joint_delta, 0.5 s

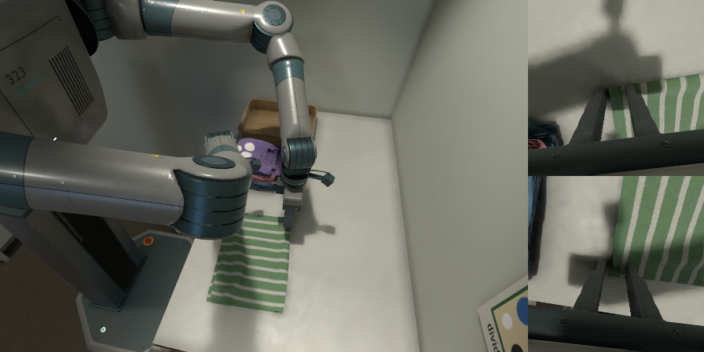R joints 83 -4 -122 104 -107 65 -71, 415 83 15, 3 -6 -100, 8 -100 6, 31. L joints 84 21 -119 90 86 -57 -105, 587 94 15, -4 -5 -100, 9 -100 5, 32. Torso joints 779. Base. Camera 623 -424 772, -14 66 -74, 98 19 -1

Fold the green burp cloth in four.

R497505496501496497498485 L495493502491501500498485 B500500500
